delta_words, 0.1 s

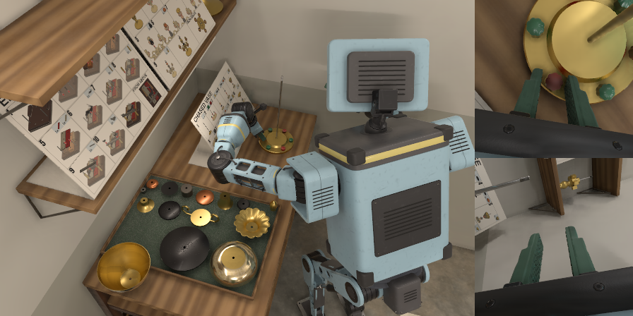R 355 933 1246, -87 -34 37, 31 -94 -13, 29. L 97 1242 1269, 43 89 18, 38 0 -92, 28. Base. Camera 1274, -1 74 67, 100 1 0

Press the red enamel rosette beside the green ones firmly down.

R right 0 L down 1 B500500500
